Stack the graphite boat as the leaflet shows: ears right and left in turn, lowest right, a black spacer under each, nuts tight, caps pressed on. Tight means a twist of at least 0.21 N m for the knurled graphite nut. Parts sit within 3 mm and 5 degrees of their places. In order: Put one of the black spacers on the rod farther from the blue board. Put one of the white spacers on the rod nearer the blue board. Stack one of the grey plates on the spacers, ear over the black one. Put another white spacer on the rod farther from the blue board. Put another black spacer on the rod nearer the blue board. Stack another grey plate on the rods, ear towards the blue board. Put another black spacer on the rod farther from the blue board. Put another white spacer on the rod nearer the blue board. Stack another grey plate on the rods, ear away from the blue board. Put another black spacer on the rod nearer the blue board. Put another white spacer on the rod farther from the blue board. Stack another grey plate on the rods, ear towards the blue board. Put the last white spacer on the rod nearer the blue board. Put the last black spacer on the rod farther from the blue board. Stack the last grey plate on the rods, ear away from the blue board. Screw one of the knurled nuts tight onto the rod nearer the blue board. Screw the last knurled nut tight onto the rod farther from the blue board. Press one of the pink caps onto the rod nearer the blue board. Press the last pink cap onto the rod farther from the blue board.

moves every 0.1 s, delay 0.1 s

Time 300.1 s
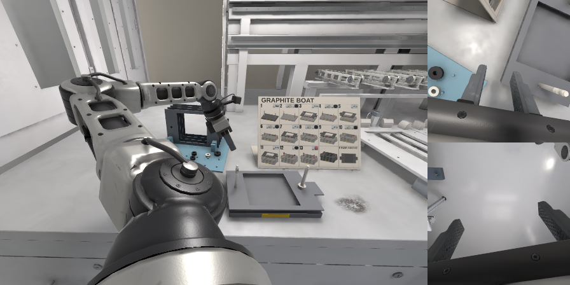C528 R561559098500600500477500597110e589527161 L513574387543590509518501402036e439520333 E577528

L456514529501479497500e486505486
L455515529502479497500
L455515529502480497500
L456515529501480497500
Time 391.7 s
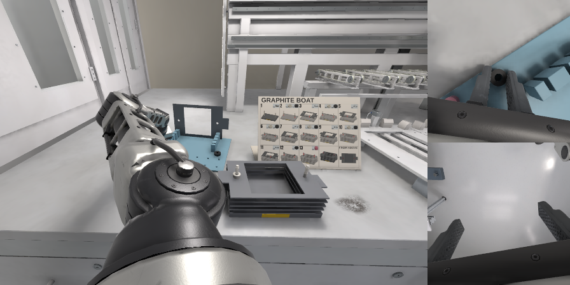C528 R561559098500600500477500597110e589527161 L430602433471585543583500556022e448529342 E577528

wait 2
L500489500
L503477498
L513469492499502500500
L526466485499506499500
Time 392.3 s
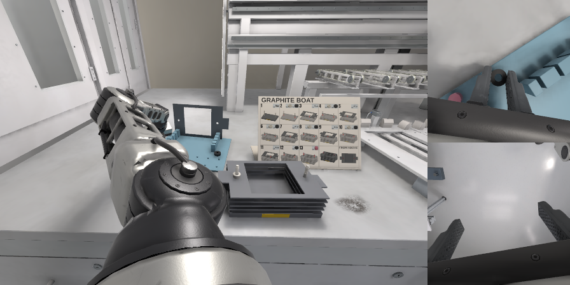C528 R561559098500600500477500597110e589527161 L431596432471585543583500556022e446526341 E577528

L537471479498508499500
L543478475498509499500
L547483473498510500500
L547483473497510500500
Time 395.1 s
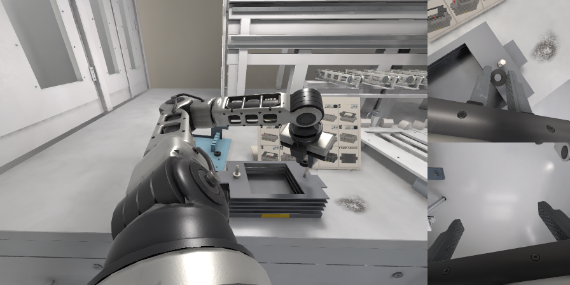C528 R561559098500600500477500597110e588527161 L568570354538585535568500426022e478535354 E577528

L500500500
hold
L501500500
L504502504
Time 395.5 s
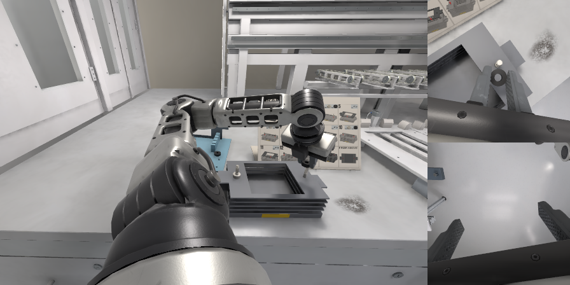C528 R561559098500600500477500597110e588527161 L568570354539585535567500426022e478535354 E577528

L508503508
L510504509
L510504509
L506504506
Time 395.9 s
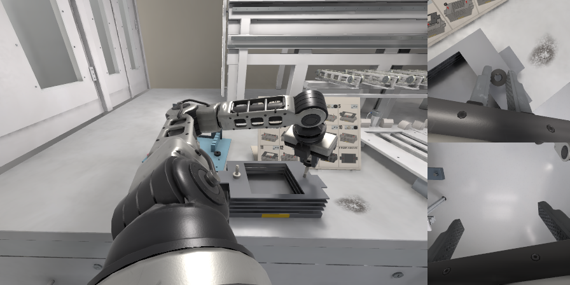C528 R561559098500600500477500597110e588527161 L571571357539585535567500426022e481538354 E577528

L502505502
L500506500
L500506500
L500508500
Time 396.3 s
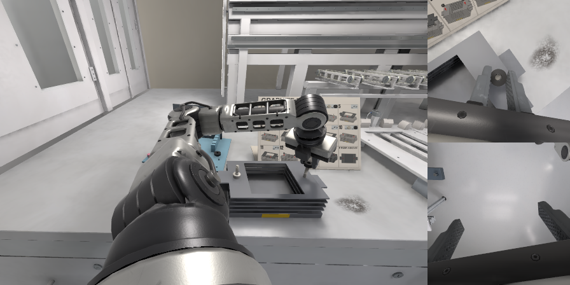C528 R561559098500600500477500597110e589527161 L572574358539585535567500426022e482539354 E577528

L500511500
L500517500
L500522500
L500519499
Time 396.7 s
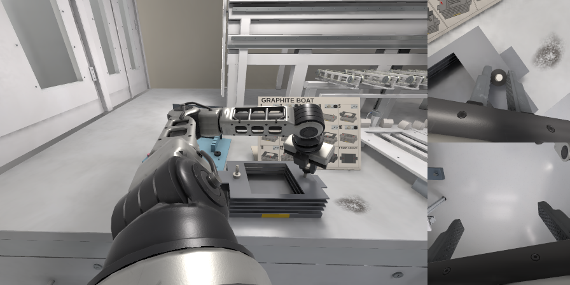C528 R561559098500600500477500597110e589527161 L572580358539585535568500426022e481539354 E577528

L500512500
L500506500
L500502500500500500515
L500500500500500500513
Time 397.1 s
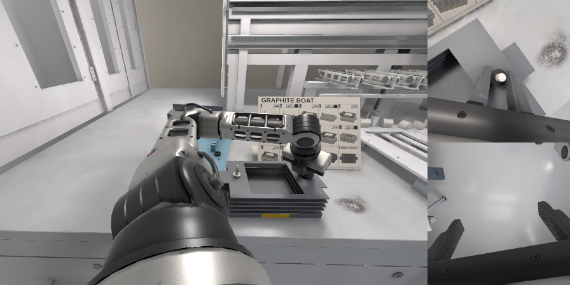C528 R561559098500600500477500597110e589527161 L572584358539585535567500426022e481540354 E577528

hold
hold
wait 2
L500489500
L499477501500499500500
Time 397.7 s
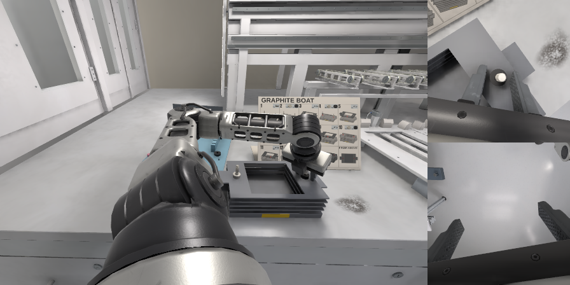C528 R561559098500600500477500597110e589527161 L572584358539585535567500426035e481540354 E577528

L496468504499495497500
L492466509497489493540
L484477519494478487540
L476490528491469481540
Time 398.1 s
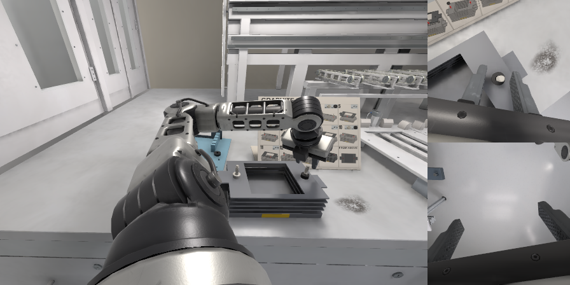C528 R561559098500600500477500597110e588527161 L570572360540584537573495432047e478536354 E577528

L472497532490465478529e462452484
L471497533490464477500e468465483
L471497533490463477500e474478485
L470497534490463477500e479486487
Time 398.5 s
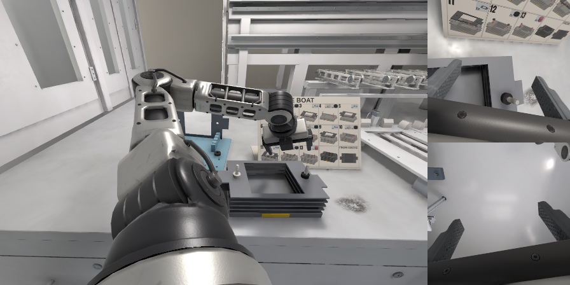C528 R561559098500600500477500597110e589527161 L559569373544576547590462477104e464517348 E577528

L469497534490463477500
L469497533490463477500
L469498533490463477500
L470499534490464477500
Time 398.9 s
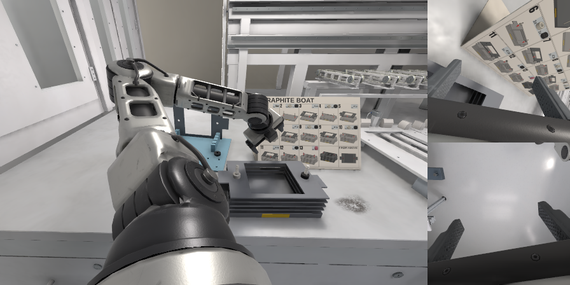C528 R561559098500600500477500597110e589527161 L544568389539569561564432536104e454513342 E577528

L471501536490465474500
L473504538491467471500
L476507541493469469500
L478508544495471467500e493519501
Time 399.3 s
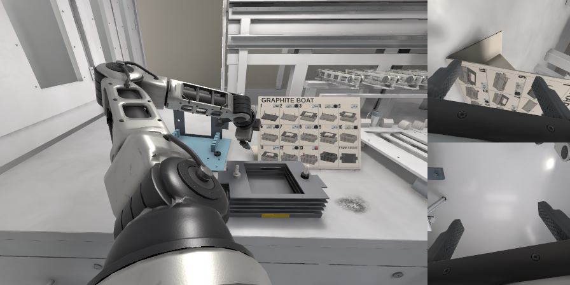C528 R561559098500600500477500597110e589527161 L533568403533565569515425564104e450514340 E577528

L479509545495473466500e496523503
L479510545495473465500
L479510545495472465500
L478510544496472466500
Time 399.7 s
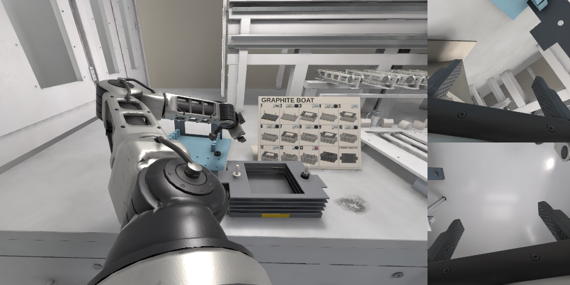C528 R561559098500600500477500597110e589527161 L524572422532554578451439562104e448523341 E577528

L478510544496473466500
L479510543496474467500
L479509538496478472500
L480507533497483479500
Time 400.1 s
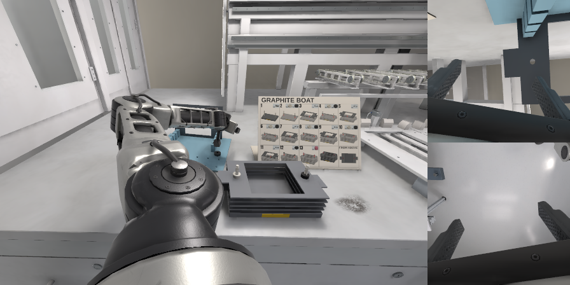C528 R561559098500600500477500597110e589527161 L514577442523545586409479536104e453532345 E577528

L482506526499490488500
L486505518500496495500
L492503510
hold
